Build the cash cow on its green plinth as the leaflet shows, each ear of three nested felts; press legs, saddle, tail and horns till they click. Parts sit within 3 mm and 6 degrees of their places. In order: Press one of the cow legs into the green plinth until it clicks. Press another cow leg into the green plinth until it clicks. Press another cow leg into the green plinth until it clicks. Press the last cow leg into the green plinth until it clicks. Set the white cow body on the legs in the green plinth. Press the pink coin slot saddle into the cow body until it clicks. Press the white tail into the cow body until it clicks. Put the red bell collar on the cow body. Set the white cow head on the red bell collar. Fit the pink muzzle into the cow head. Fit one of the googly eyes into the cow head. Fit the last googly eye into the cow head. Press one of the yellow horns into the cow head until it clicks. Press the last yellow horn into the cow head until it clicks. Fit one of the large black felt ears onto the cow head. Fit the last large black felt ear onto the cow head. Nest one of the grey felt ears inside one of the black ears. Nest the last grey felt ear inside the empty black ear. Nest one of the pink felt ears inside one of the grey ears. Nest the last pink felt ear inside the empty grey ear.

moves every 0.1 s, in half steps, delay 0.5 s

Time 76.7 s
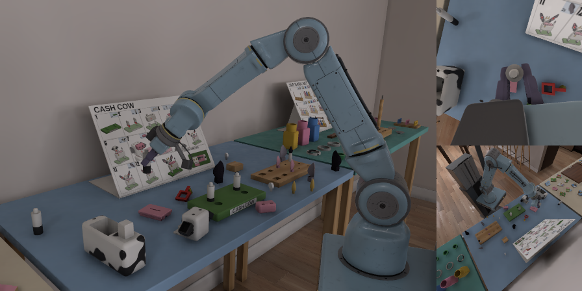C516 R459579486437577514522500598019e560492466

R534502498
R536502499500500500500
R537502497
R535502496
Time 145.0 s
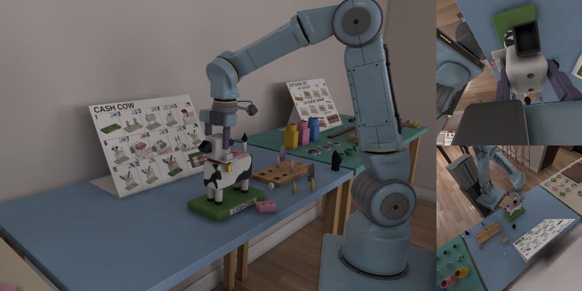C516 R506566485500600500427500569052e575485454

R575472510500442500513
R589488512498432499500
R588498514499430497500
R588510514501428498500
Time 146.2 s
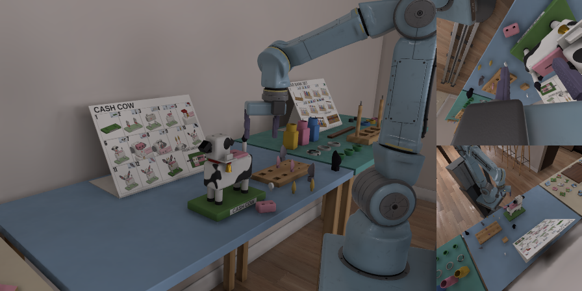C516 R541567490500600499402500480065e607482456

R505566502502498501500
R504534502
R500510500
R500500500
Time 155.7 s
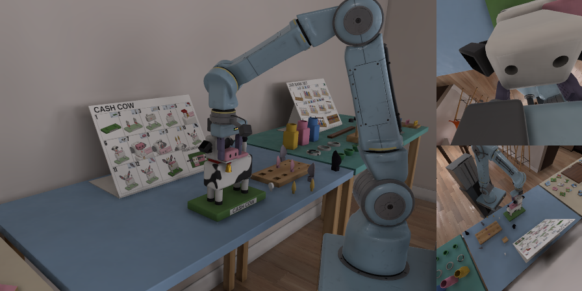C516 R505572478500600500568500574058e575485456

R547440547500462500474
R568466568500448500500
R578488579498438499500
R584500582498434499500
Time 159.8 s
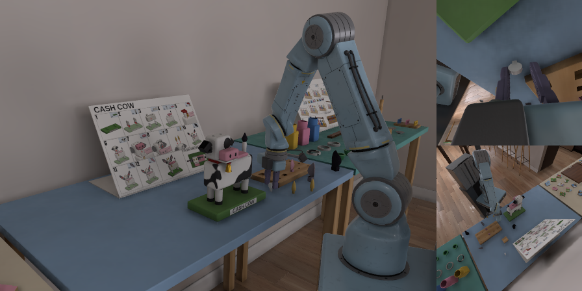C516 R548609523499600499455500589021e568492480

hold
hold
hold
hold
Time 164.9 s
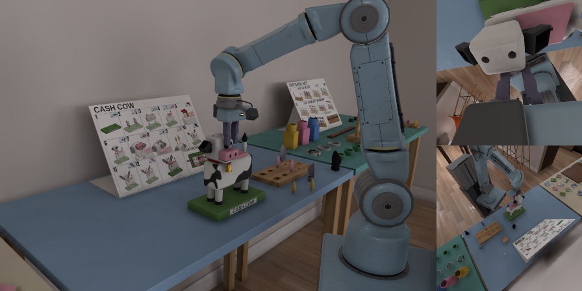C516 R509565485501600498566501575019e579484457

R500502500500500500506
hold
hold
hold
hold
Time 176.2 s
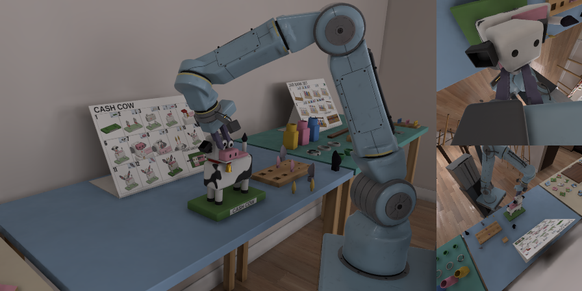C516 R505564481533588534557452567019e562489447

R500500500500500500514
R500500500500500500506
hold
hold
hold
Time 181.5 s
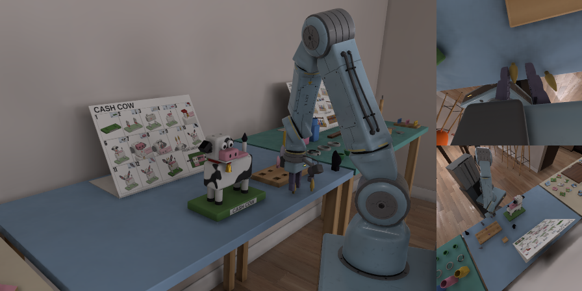C516 R562609520500600500567500574025e566491474

hold
hold
R495466498
R487428494
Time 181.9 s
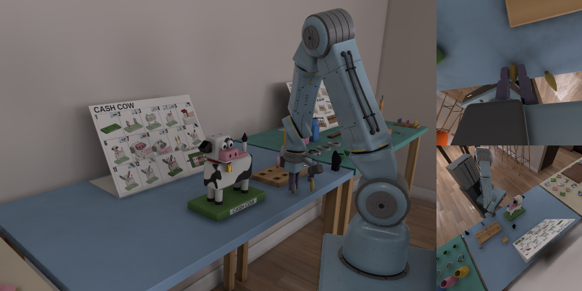C516 R562609520500600500567500574013e565491474

R477404487
R467394485
R461386480
R457378478
R449382477
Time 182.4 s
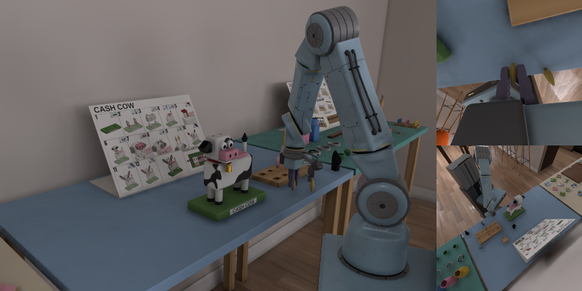C516 R561602519500600500567500574013e571488468

R440386473
R426398464
R413410459
R397436451
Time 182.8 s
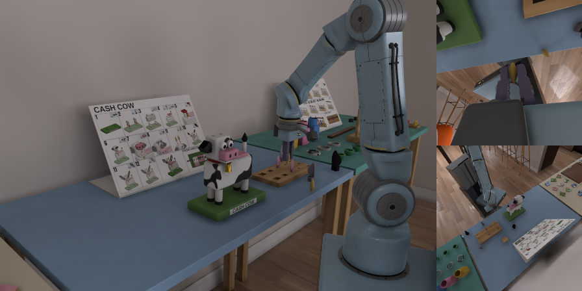C516 R553577515500600500567500575013e593483459

R386466446500502500500
R380492446
R382508446
R404514454
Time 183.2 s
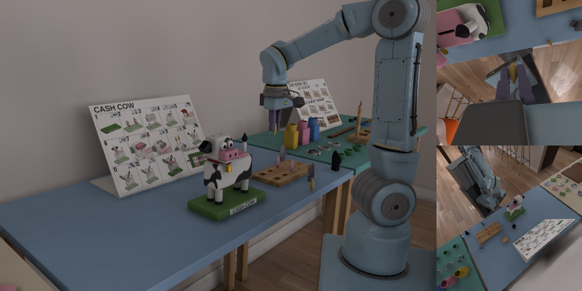C516 R534552507500600500567500574013e598482457

R432514467e443514481
R464508484e466508487
R485504493e489502495
hold
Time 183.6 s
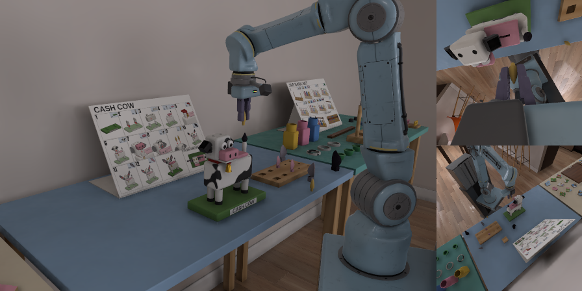C516 R512551497501600501567499574013e580484454

hold
hold
hold
hold
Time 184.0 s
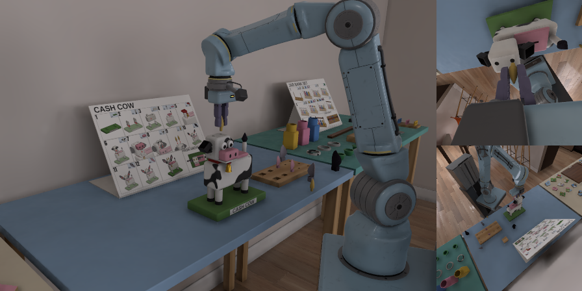C516 R503552492500600500567499574013e572486451

hold
hold
R500506500
R500514500497500501500
R499514502
R499510502
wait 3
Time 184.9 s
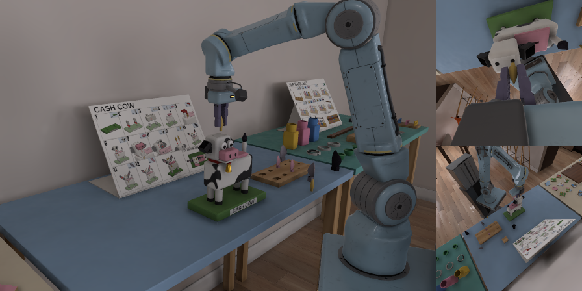C516 R503553492500600500567500574013e571486452

R501508498
R500516500
R500516500
R500512500
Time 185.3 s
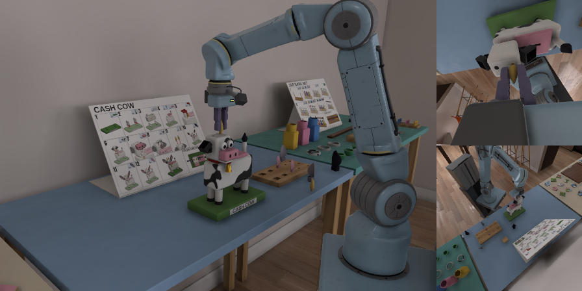C516 R503555492500600499567501574013e571486452

hold
hold
hold
hold
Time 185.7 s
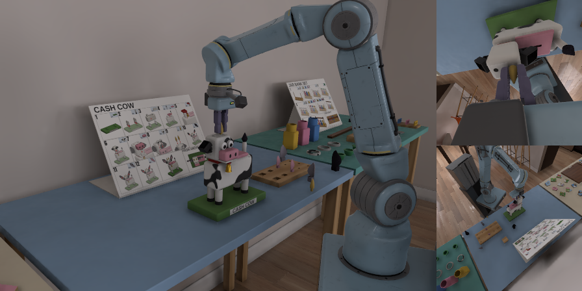C516 R503558492500600499567501574013e570486452

R500504500
R500500500
hold
R500500500500500500514
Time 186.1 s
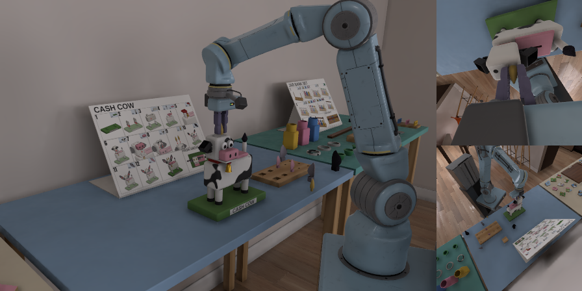C516 R503558492500600499567501574013e570486452

R500500500500500500506
hold
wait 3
R499480497
R501458498
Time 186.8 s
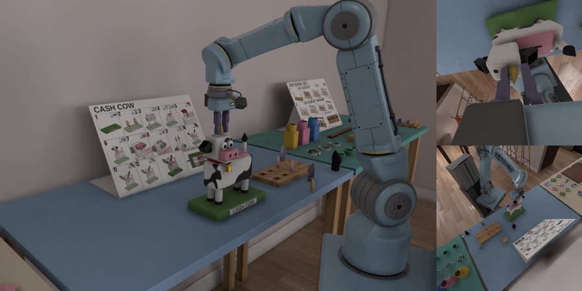C516 R503558492500600499567501574019e570486452

R514446504
R531448514
R564460529
R594476540500500500507
R610490548
R619496552
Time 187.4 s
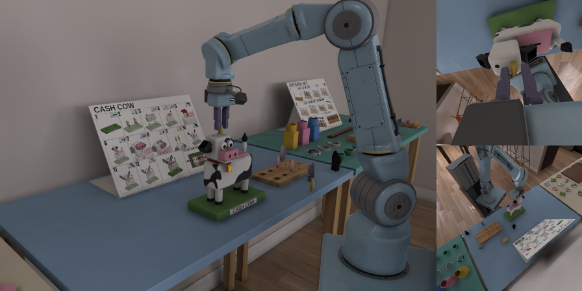C516 R503552492500600499567501574019e573485452

R623498553
R624500552
R624502552e591506513
R623506553501498498500e583510511
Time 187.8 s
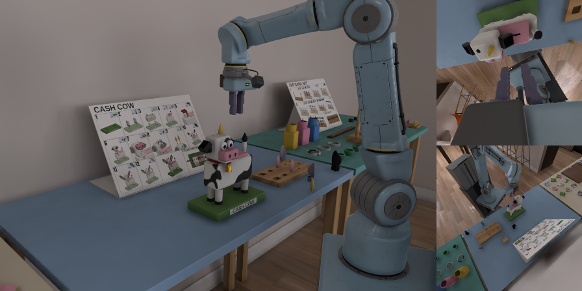C516 R519544499499600499567501574022e590483456

R617528551e567510506
R603554544e546508501
R573588533e509502504
R546610521e475496506
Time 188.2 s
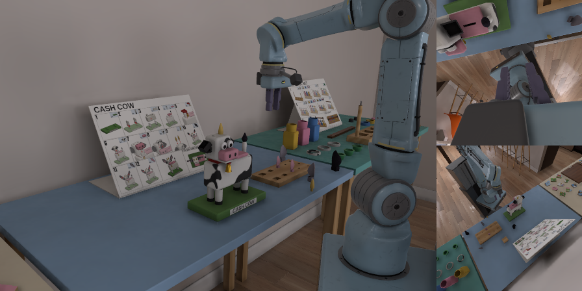C516 R546544510499600499567501574026e610483459

R524596511e458494505
R511566505e454494505
R505554504e448494503
R505554504
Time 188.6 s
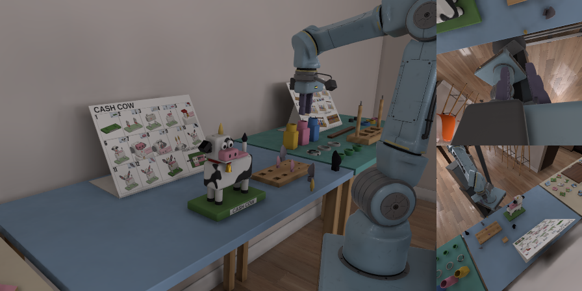C516 R571556521499600499567501575026e620484460

R505554502
R507554503e362504490
R506556505e361514501
R508558506e390520520
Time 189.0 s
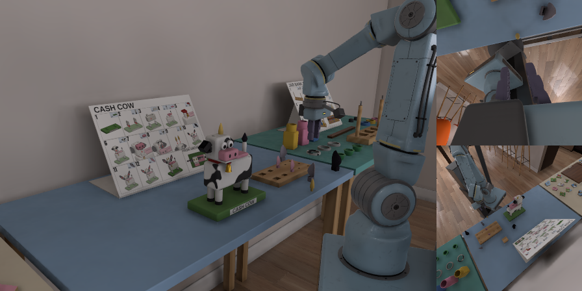C516 R575573523500600499567501575026e610483461

R508558506e413522531
R509558504e440522541
R507556503e463518543
R505538502
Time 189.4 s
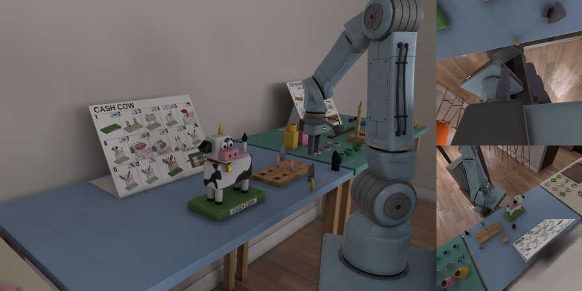C516 R576583523500600499567501574026e584484460

R502516501
hold
hold
hold
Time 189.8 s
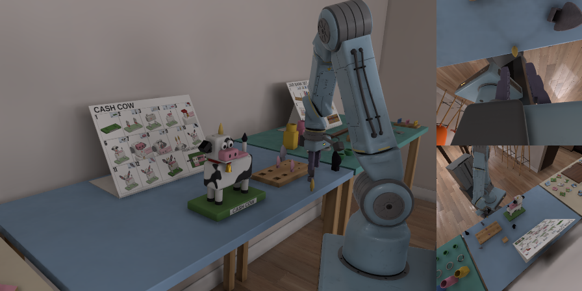C516 R578596524500600499567500574026e569488469

hold
hold
hold
hold
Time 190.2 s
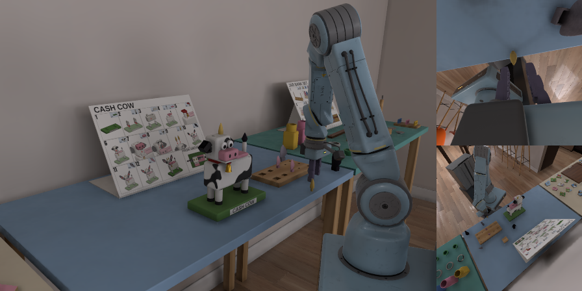C516 R578600525500600500567500574026e568489470

R500504500
R499522502
R497540501
R499542502
R502534501
R502520501
R502506501
hold
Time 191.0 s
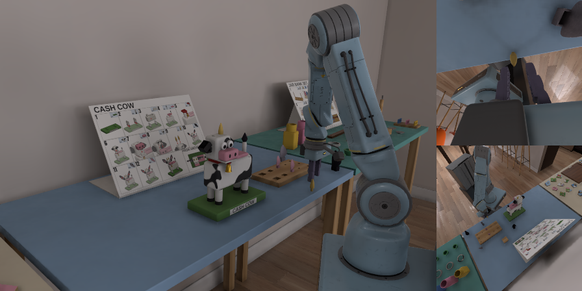C516 R578605525500600500567500574026e566491474

R499500502500500500483
hold
R500500500
hold
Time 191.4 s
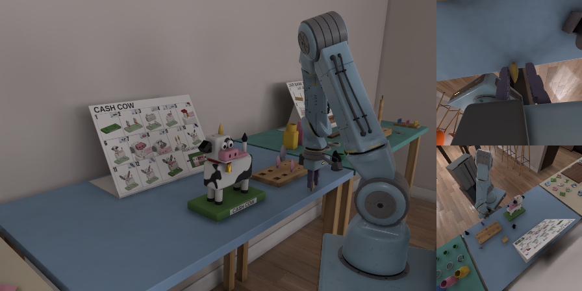C516 R578609525500600500567500574026e564493479

hold
hold
hold
R500500500500500500490
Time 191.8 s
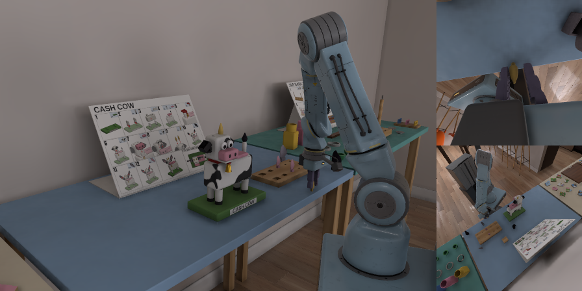C516 R578609525500600500567500574013e564493479

hold
hold
hold
hold
R500464500
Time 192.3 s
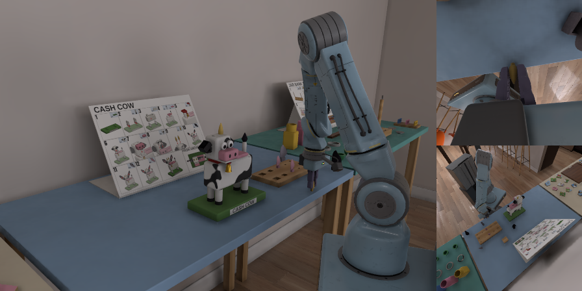C516 R578609525500600500567500574013e564493479

R500426500
R501408498
R500408500e590464437
R501406498e622466448
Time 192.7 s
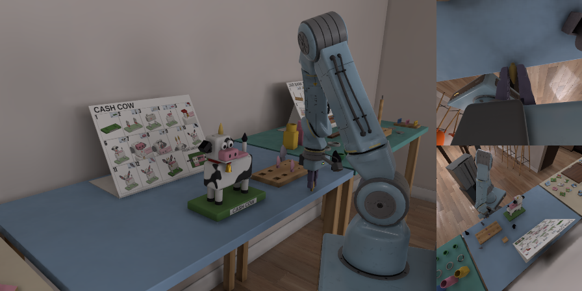C516 R578609525500600500567500574012e564493479

R503408499e639476464
R502410501e643488479
R502410501e624500488
R503390499
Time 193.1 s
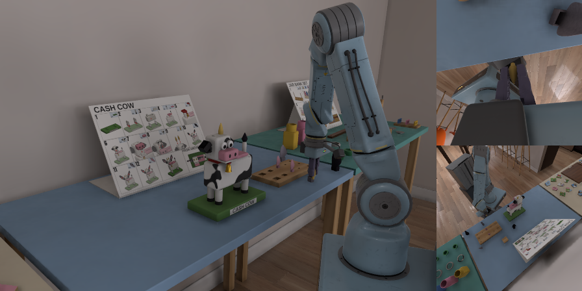C516 R578594525500600500567500574012e577485465

R499374497
R492368494
R472380485
R432422467
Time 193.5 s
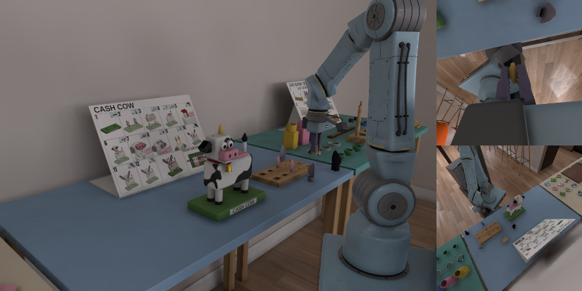C516 R578574525500600500567500574012e607482459

R393464450
R375492441
R377500442
R375500441
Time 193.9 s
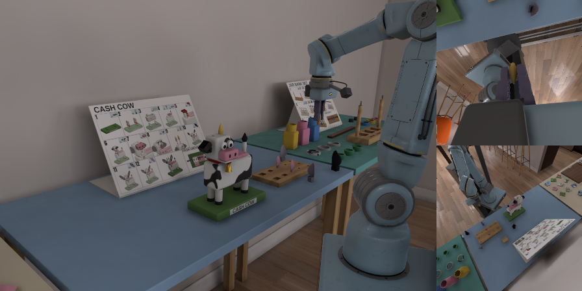C516 R577547524500600500567500574012e621484456

R371500440
R373500440
R375502441
R376502439
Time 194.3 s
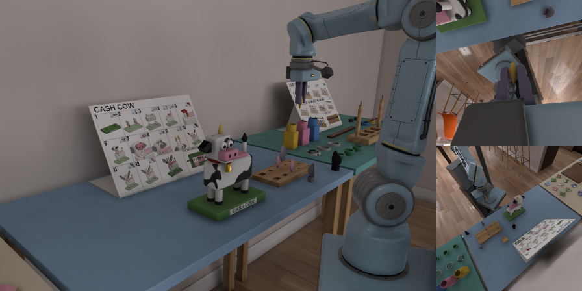C516 R552540512500600500567500574012e611483456

R379504443
R388522447501500503500
R402542454
R444554473
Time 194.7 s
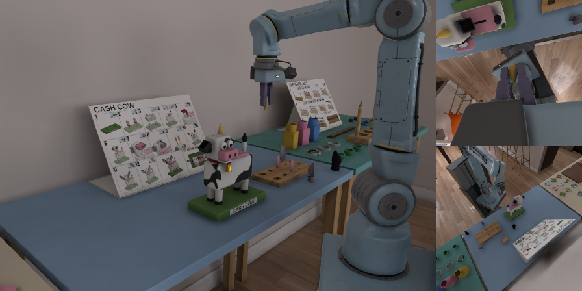C516 R527540501501600500567500574012e593482456

R481558494
R499536502
R502512501
hold
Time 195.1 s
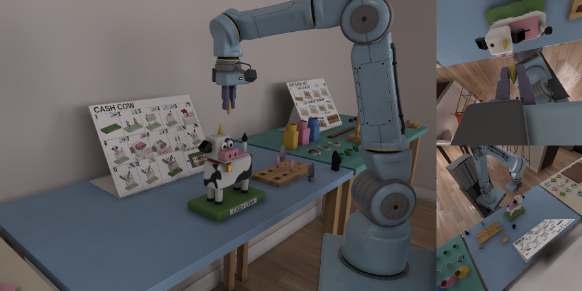C516 R502543488500600500567500574012e574485453

hold
hold
hold
hold
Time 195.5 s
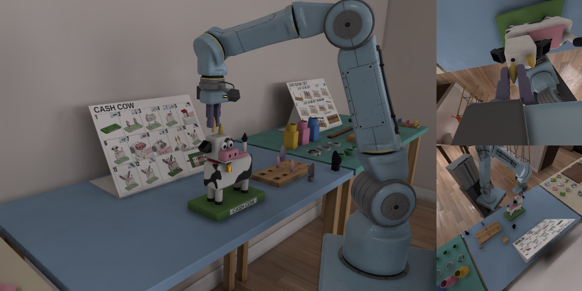C516 R498552486499600500567500574012e571486453

hold
hold
R499508502498500499500
R499514502e489504495
R497514501
R498508499
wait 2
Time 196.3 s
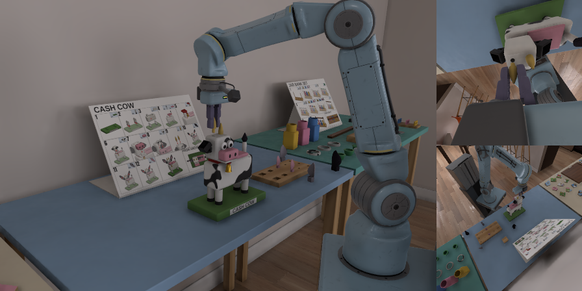C516 R498553486500600500567500574012e571486453

hold
R500508500
R500516500
R500516500
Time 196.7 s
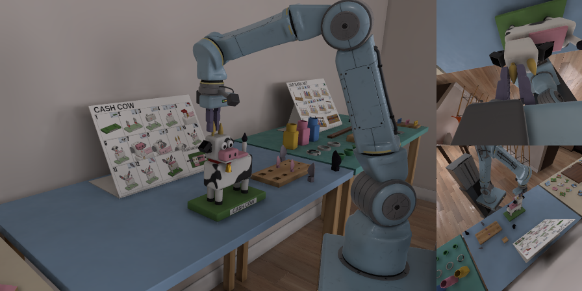C516 R497555487500600499567501574012e569487452

R500512500
hold
hold
hold
R500502500
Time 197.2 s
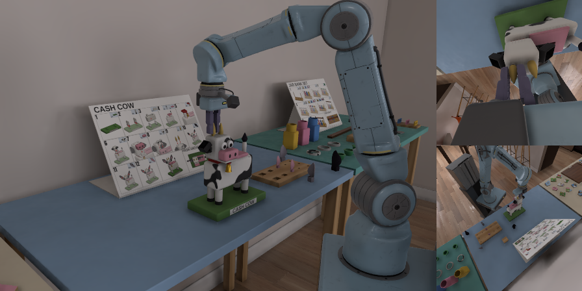C516 R497557487500600499567501574012e569487452

R500500500
hold
R500500500500500500514
R500500500500500500506
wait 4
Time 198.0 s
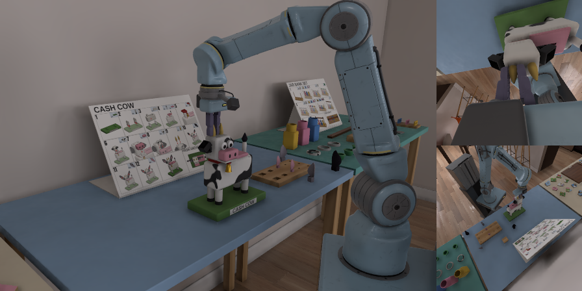C516 R498558487500600500567500574012e569487452

R500476500
R504450502
R523438517499492502500
R546442534498484504500
R576464556498478504500
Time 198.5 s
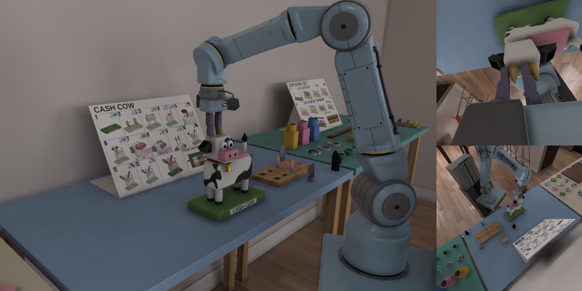C516 R498558487500600500567500574019e569487452

R595488572498472504517
R607498579498468504500
R606500576500468504500
R608500577499468506500
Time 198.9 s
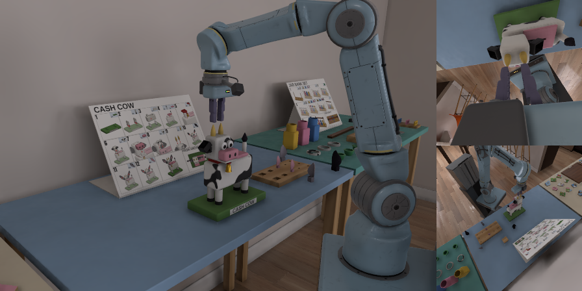C516 R505545492498600499561502580019e576485454

R607500579499468506500
R605500578500468504500
R604498576500468504500
R606500576500468504500
